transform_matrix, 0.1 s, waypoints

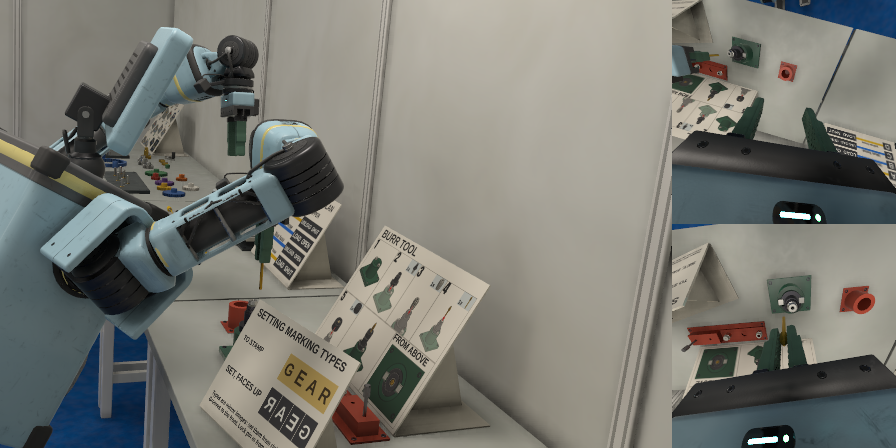R 420 -152 227, 0 0 -100, 18 98 0, 11. L 499 88 392, -5 -16 -99, 31 94 -16, 55. Camera -438 -1363 634, 63 74 -22, 77 -63 9
right matrix: -0.984 0.177 0.001 0.420 0.177 0.984 -0.002 -0.152 -0.001 -0.002 -1.000 0.227; gripper: 0.011
left matrix: -0.950 0.308 -0.049 0.499 0.312 0.937 -0.157 0.088 -0.003 -0.165 -0.986 0.392; gripper: 0.055

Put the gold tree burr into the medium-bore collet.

right matrix: -0.984 0.177 -0.001 0.418 0.177 0.984 0.001 -0.136 0.001 0.001 -1.000 0.216; gripper: 0.000
left matrix: -0.950 0.308 -0.047 0.500 0.311 0.938 -0.155 0.087 -0.003 -0.162 -0.987 0.391
